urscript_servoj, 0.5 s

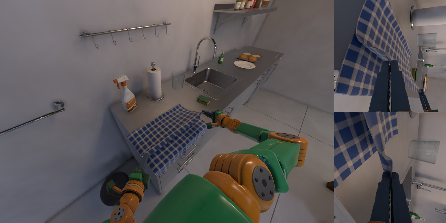R joints -58 63 26 75 -141 -13 -50, 323 -561 1001, 83 -33 -45, 40 -19 89, 2. L joints 38 18 -96 110 -25 -51 -18, 333 -129 998, 61 -68 -41, 27 -30 91, 2. Torso joints 932. Head -42 45. Camera 111 -58 1503, 52 -47 -71, -67 -74 0
servoj([-1.0071, 1.1054, 0.4619, 1.3168, -2.4545, -0.2203, -0.8660]) # right
rq_move(249) # right
servoj([0.6583, 0.3164, -1.6786, 1.9117, -0.4346, -0.8854, -0.3100]) # left
rq_move(249) # left
set_torso([0.932])
set_head([-0.7346, 0.7849])

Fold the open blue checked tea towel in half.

servoj([-1.0125, 1.1050, 0.4640, 1.3191, -2.4549, -0.2149, -0.8651]) # right
rq_move(247) # right
servoj([0.6605, 0.3162, -1.6811, 1.9068, -0.4274, -0.8783, -0.3128]) # left
rq_move(246) # left
set_head([-0.7321, 0.7839])
